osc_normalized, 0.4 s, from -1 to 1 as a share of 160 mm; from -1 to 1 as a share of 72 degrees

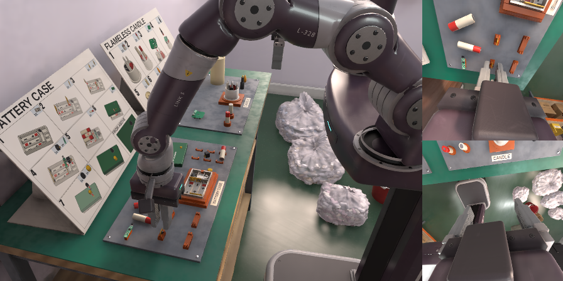R 276 -308 999, 0 0 -100, 0 -100 0, 94. L 487 273 852, 0 0 -100, -100 7 0, 16. Camera 295 755 1418, 14 -80 -58, -98 -18 0

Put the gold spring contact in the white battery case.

[0.000, 0.000, 0.000, 0.000, 0.000, 0.000, -1.00, 0.001, -0.002, -0.046, 0.000, 0.001, -0.004, 0.66]
